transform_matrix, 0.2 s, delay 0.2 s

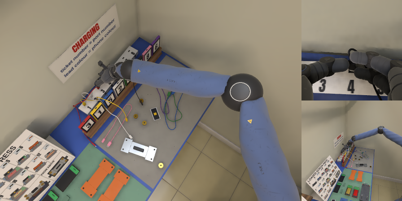R 590 -1171 886, 47 -39 -79, -70 -71 -7, 4, tips 0 -16 159, 15 6 160, -15 15 160. Base. Camera 427 -610 1880, -8 -35 -94, -98 19 1
matrix: 0.531 -0.703 0.473 0.590 -0.589 -0.708 -0.390 -1.171 0.609 -0.071 -0.790 0.886; gripper: 0.004; thumb: 0.000 -0.016 0.159; index: 0.015 0.006 0.160; middle: -0.015 0.015 0.160
base: 0.000 0.000 0.000

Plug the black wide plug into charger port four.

matrix: 0.548 -0.607 0.575 0.589 -0.566 -0.776 -0.279 -1.170 0.616 -0.173 -0.769 0.887; gripper: 0.000; thumb: 0.000 -0.011 0.156; index: 0.015 0.002 0.158; middle: -0.015 0.011 0.159
